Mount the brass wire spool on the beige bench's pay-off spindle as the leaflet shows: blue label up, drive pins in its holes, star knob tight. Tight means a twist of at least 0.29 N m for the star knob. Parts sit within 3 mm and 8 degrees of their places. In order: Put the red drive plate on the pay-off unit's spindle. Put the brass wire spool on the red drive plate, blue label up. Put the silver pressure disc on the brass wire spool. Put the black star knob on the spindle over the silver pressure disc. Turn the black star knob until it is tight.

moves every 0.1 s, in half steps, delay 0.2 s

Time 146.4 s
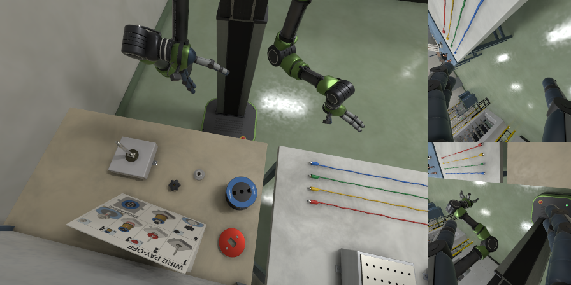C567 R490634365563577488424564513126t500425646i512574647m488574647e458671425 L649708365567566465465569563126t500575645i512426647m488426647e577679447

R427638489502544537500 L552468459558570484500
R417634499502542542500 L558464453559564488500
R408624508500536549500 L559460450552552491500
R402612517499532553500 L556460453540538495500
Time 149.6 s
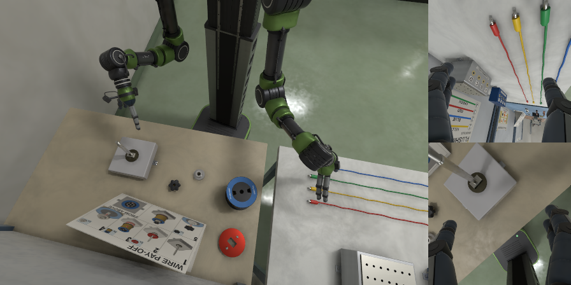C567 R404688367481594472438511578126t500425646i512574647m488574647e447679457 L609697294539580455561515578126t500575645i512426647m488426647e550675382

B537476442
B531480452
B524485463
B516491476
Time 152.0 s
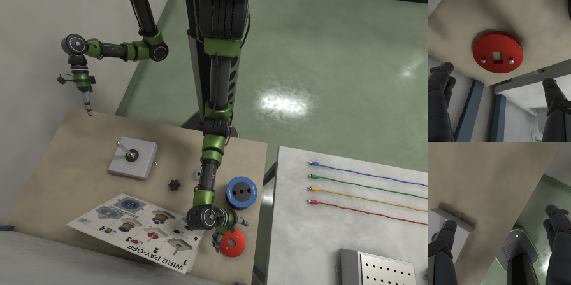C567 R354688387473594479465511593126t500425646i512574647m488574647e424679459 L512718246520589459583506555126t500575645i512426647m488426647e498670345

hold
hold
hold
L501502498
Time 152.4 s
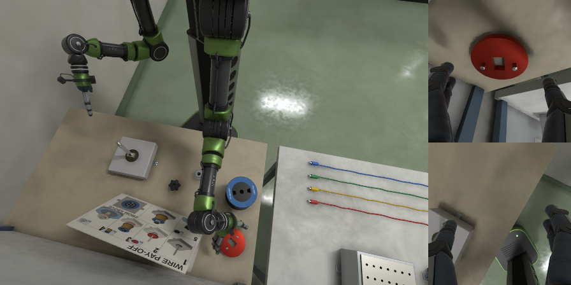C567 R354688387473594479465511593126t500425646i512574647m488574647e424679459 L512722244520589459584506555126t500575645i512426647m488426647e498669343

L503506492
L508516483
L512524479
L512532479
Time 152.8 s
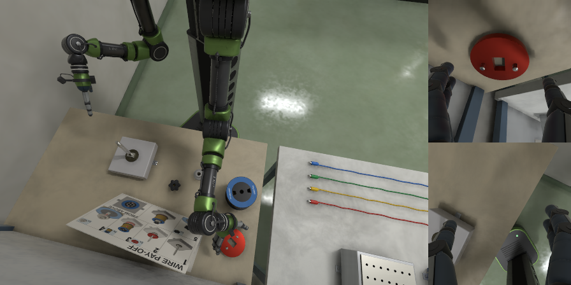C567 R354688387473594479465511593126t500425646i512574647m488574647e424679459 L513723243520589459584506554126t500575645i512426647m488426647e498669342

L508538483
L505538491
L501534498
L502522501
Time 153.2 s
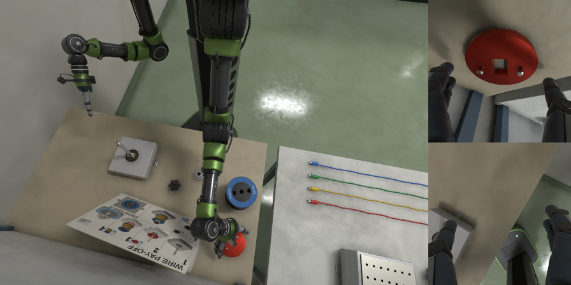C567 R354688387473594479465511593126t500425646i512574647m488574647e424679459 L514730239520589459584506555126t500575645i512426647m488426647e499667338

L500512503
L500506503
hold
hold
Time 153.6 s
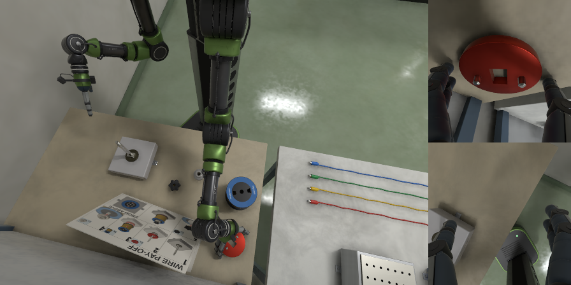C567 R354688387473594479465511593126t500425646i512574647m488574647e424679459 L515734239520589459584506554126t500575645i512426647m488426647e499666336

Lt500496500i500504500m500504500
Lt500488500i500512500m500512500
Lt500487500i500512500m500512500
Lt500487501i500511500m500511500
L500500500t500487501i500499500m500510500
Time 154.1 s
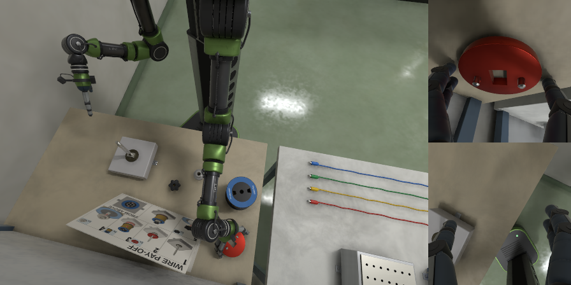C567 R354688387473594479465511593126t500425646i512574647m488574647e424679459 L515734239521589459584506554126t500574645i512429647m488429647e498666336

Lt500494502i500503501m500502501
Lt500484503i500513502m500508502
Lt500474502i500521502m500517502
Lt500472501i500522502m500518501
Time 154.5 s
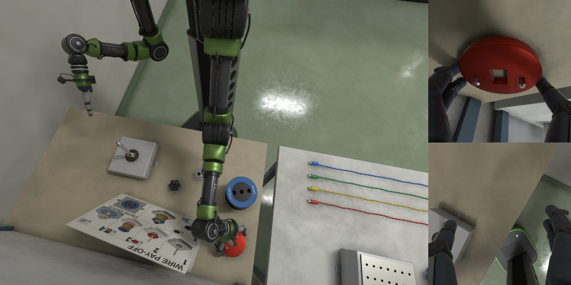C567 R354688387473594479465511593126t500425646i512574647m488574647e424679459 L515734239521589459584505555106t500562645i512437647m488442647e498666336

Lt500470500i500525501m500517500
Lt500470500i500528501
hold
Lm500515500
hold
L499500502
L498484503
L494462508
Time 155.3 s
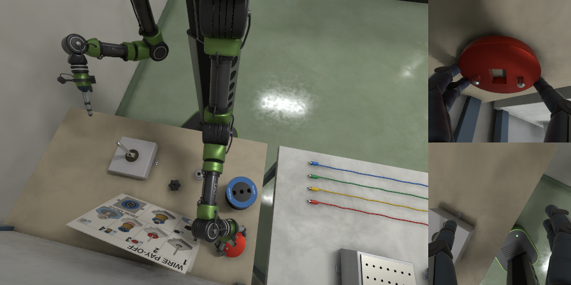C567 R354688387473594479465511593126t500425646i512574647m488574647e424679459 L515734239521589459584506555099t500559646i512438647m488447648e498666336

L486426522499508502500
L473398542499516502500
L457386565500524500500
L446388580500528500500
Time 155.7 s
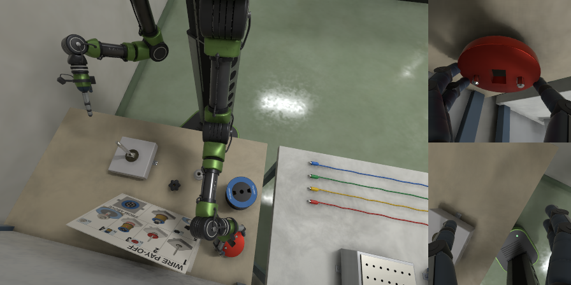C567 R354688386473594479465511593126t500425646i512574647m488574647e424679459 L513726241519589459585506552099t500559646i512437647m488447648e498667339

L435398584500534500500
L426410582500540500500
L423420577500548500500
L422426571500552500500
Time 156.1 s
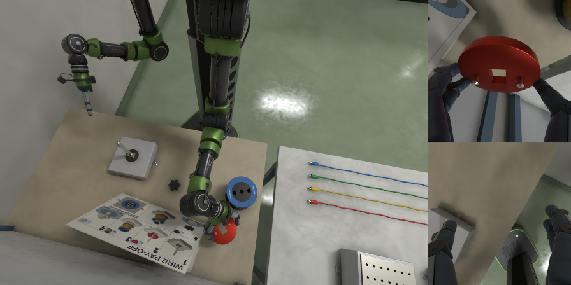C567 R354687387473594479465511593126t500425646i512574647m488574647e424679459 L503707254511589456593507536099t500558646i512437647m488447648e498674353

L424434565500554500500
L426440559498556499500
L431448553500556500500
L434454550500556500500
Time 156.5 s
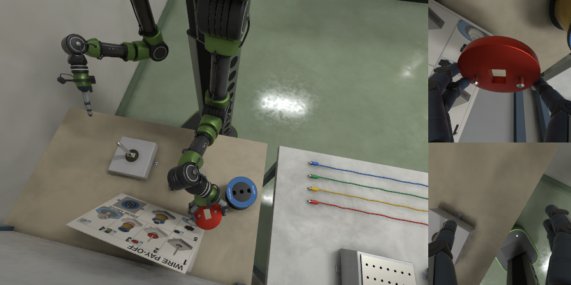C567 R354688387473594479465511593126t500425646i512574647m488574647e424679459 L489695266497589455600506505099t500558646i512437647m488447648e498677365

L436458547500556500500
L436462547499558502500t500472500i500530501
L438466548499558502500
L440468548499558502500
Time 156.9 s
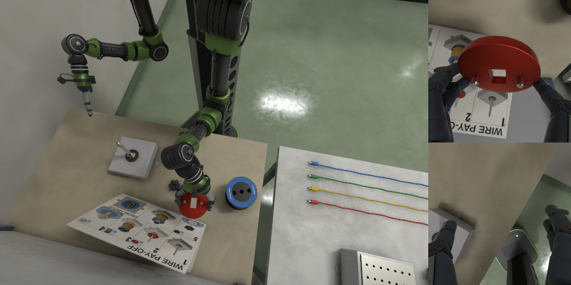C567 R354688387473594479465511593126t500425646i512574647m488574647e424679459 L476687275482589458595506470099t500558646i512437647m488447648e499678372

L442472546500556500500
L440474545502556501500
L440476545502556501500
L439478546499558502500
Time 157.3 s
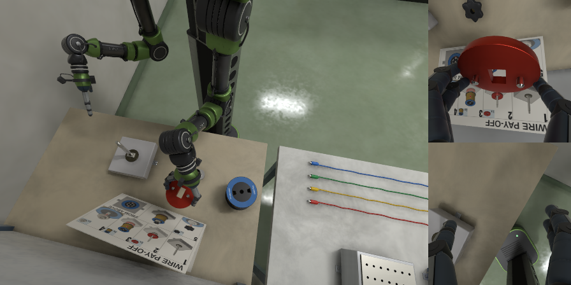C567 R354688387473594479465511593126t500425646i512574647m488574647e424679459 L466683282470589466581506442099t500558646i512437647m488447648e501678377

L438480548499558502500
L436480549499556502500
L432480551500556503500
L428482553502556501500
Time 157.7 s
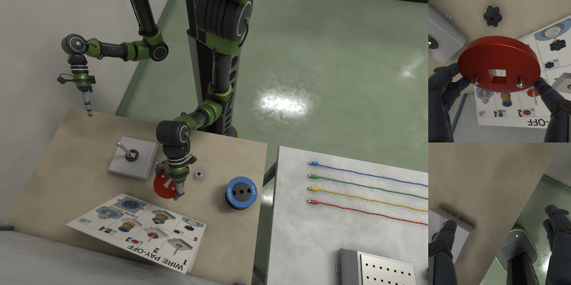C567 R353688387473594479465511593126t500425646i512574647m488574647e424679459 L453679291459589481552506415099t500558646i512437647m488447648e501679378

L423482557502556501500
L419482559500556500500
L413484564499556502500
L409484569499554502500
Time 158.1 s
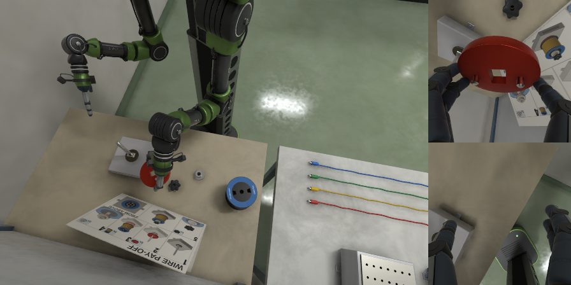C567 R354688387473594479465511593126t500425646i512574647m488574647e424679459 L439676301455589496520506402099t500558646i512437647m488447648e500678377

L401484575502550501500
L393484579502546501500
L387486584502540501500
L387488584502534501500
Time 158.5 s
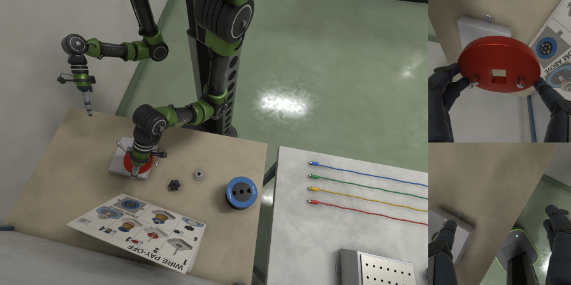C567 R353688387473594479465511593126t500425646i512574647m488574647e424679459 L424674312456589509491506401099t500558646i512437647m488447648e495678374

L399490579502526501500
L416494566502520501500
L440498548499512502500
L462502529
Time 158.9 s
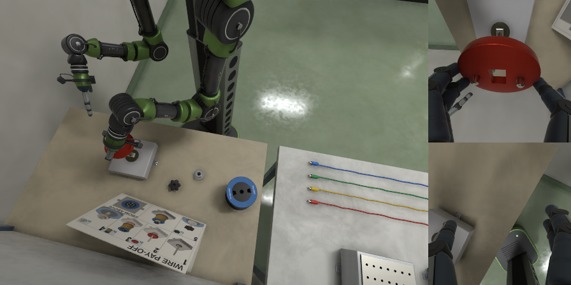C567 R353688387473594479465511593126t500425646i512574647m488574647e424679459 L402673328459589520467506406099t500558646i512437647m488447648e487676371

L483500515
L496500505502500501500
hold
L503498500
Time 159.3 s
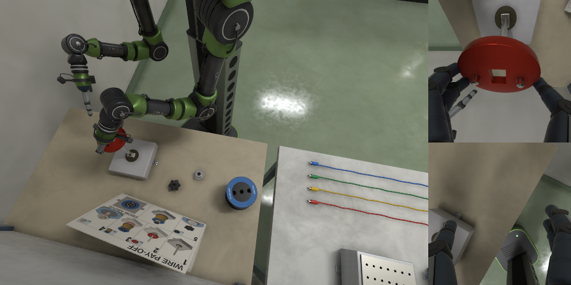C567 R353688387473594479465511593126t500425646i512574647m488574647e424679459 L395673333460589521463505407099t500558646i512437647m488447648e483676372

hold
L503498502
L504506501500500503500i500531501
L507516501502500504500
L507536501504500505500
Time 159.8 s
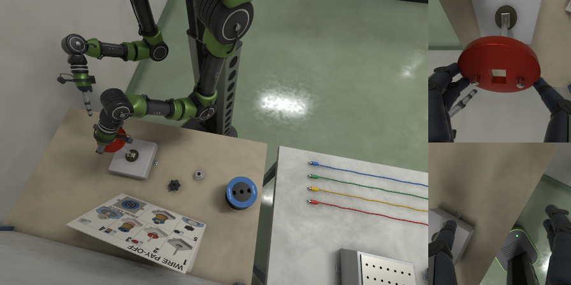C567 R353688387473594479465511593126t500425646i512574647m488574647e424679459 L395673333460589522463506407099t500558646i512437647m488447648e483676371

L507554501
L504572501500500503500
L503580500
L503584502
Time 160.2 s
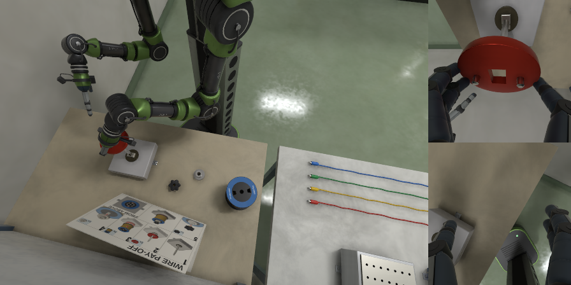C567 R353688387473594479465511593126t500425646i512574647m488574647e424679459 L396679333458588523463507407099t500558646i512437647m488447648e488677374

L503584502
L503584502
L503584500
L503582500
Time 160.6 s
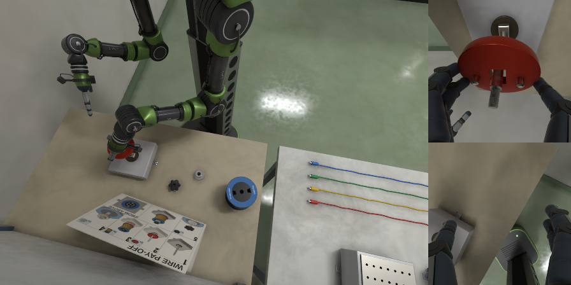C567 R353688387473594479465511593126t500425646i512574647m488574647e424679459 L396695333457587523463506407099t500558646i512437647m488447648e494678378

L503574500
L504556501
L504538501
L503518502
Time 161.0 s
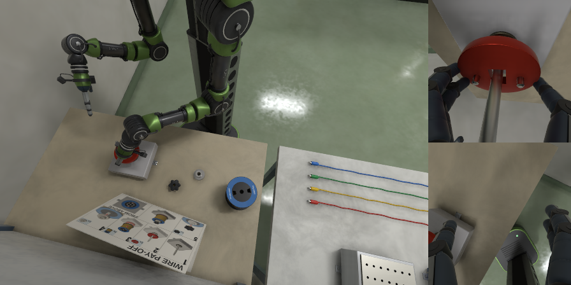C567 R353688387473594479465511593126t500425646i512574647m488574647e424679459 L396710333457587523463506407099t500558646i512437647m488447648e498678380

L502504501
hold
hold
hold
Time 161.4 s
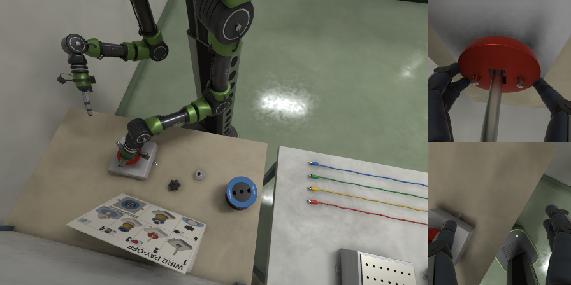C567 R353688387473594479465511593126t500425646i512574647m488574647e424679459 L396715333457587523463506407099t500558646i512437647m488447648e499679381

hold
L503496500
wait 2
L502500501i500532501
L502504501500498503500
L502508501
L503510502
L502508501500500500500
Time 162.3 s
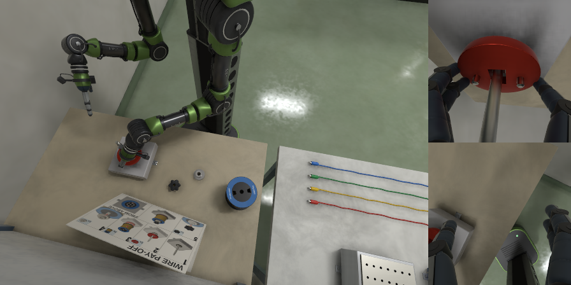C567 R353688387473594479465511593126t500425646i512574647m488574647e424679459 L396716333456587523463506407099t500558646i512437647m488447648e499679381

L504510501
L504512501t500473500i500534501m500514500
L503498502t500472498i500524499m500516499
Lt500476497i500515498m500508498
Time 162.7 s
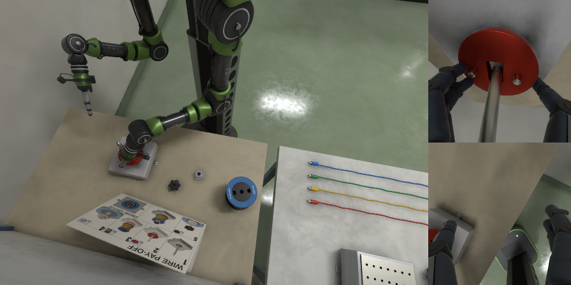C567 R353688387473594479465511593126t500425646i512574647m488574647e424679459 L395717332455587522464505407082t500552646i512451648m488457648e500679381

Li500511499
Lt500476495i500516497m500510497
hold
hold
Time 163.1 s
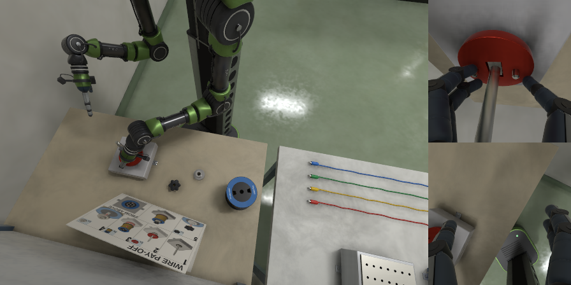C567 R354688386473594479465511593126t500425646i512574647m488574647e424679459 L396717332456587523463506407063t500543646i512459647m488467646e499679381

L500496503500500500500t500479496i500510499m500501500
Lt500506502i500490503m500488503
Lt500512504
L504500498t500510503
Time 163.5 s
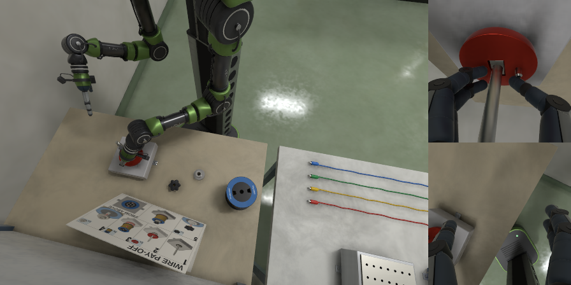C567 R353688387473594479465511593126t500425646i512574647m488574647e424679459 L395716332456587522463505407031t500522642i512474645m488474645e499679381

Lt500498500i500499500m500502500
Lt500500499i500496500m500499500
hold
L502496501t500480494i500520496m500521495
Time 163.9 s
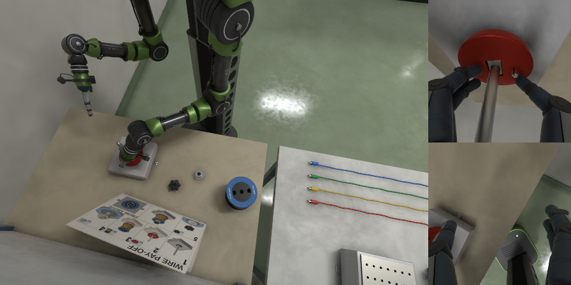C567 R353688387473594479465511593126t500425646i512574647m488574647e424679459 L396716331456587522463505407048t500531645i512467647m488465647e499679381

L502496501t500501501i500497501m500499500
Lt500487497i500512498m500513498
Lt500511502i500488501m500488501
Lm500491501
